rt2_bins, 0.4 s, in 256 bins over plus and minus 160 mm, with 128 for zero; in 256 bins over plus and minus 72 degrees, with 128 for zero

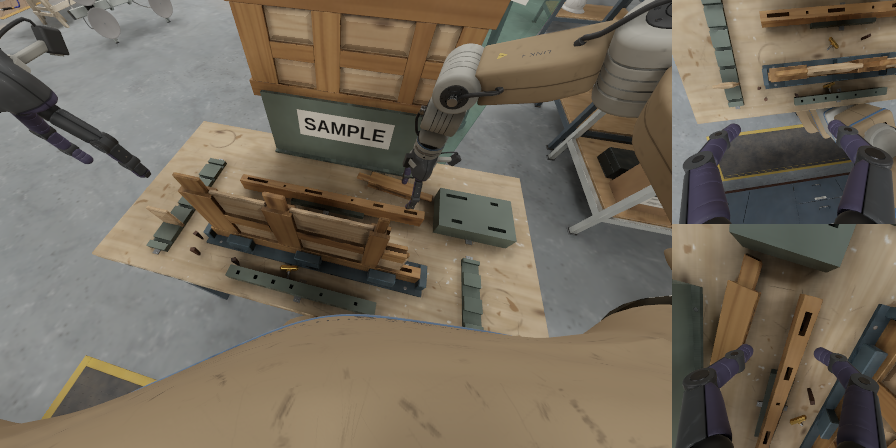R 443 -258 105, -1 2 -100, -98 17 2, 71, tips 0 -45 146, 0 43 146. L 378 300 359, 2 -11 -99, -43 -90 9, 103, tips 0 60 146, 0 -60 147. Base. Camera 86 -8 609, 49 -7 -87, -13 -99 0

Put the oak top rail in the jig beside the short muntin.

0 164 86 103 127 128 100 111 128 128 128 128 128 128 128 128 128 128 128 128 46 128 128 128 128 128 128 128 128 128
